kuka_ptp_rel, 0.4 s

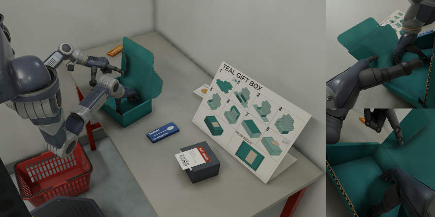R joints -60 24 37 75 -13 -57 -3, 495 74 816, 2 0 -100, 89 45 2, 90, tips 14 -8 124, 21 98 125, 3 96 125, -13 100 122, -28 100 105. L joints 37 8 -15 94 53 -70 -62, 504 214 890, 31 -22 -92, -74 55 -38, 60, tips 117 -12 62, 37 -135 105, 5 -40 64, -10 -38 58, -21 -38 55. Torso joints 634. Base. Camera -60 -914 1774, 47 59 -66, 78 -62 0

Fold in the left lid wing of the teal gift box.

R: GRIP(88.4)
L: PTP_REL {A1 -0.01, A2 0.05, A3 0.00, A4 -0.17, A5 0.05, A6 0.08, A7 -0.09}
L: GRIP(66.1)
L: SET_index({index_x -15.0, index_y -14.6, index_z -15.6})
